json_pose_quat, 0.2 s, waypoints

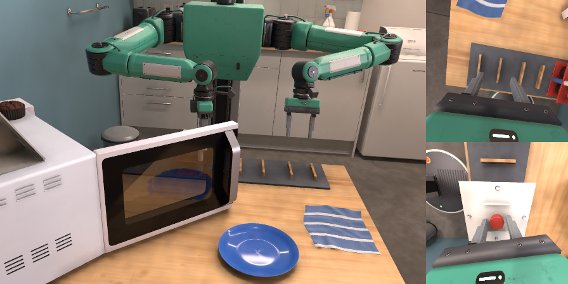R 515 -27 137, 0 0 -100, 98 21 0, 41. L 507 300 152, 26 0 -97, 0 -100 0, 62. Base. Camera 1708 94 634, -91 -7 -41, -9 100 4
{"right": {"position": [0.515, -0.027, 0.137], "rotation": [0.001, -0.628, -0.779, 0.000], "gripper": 0.041}, "left": {"position": [0.507, 0.300, 0.152], "rotation": [0.001, 0.992, 0.002, 0.130], "gripper": 0.062}, "base": [0.000, 0.000, 0.000]}

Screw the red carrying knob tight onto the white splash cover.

{"right": {"position": [0.515, -0.026, 0.138], "rotation": [0.001, -0.586, -0.810, 0.000]}, "left": {"position": [0.506, 0.300, 0.152]}, "base": [0.000, 0.001, 0.000]}
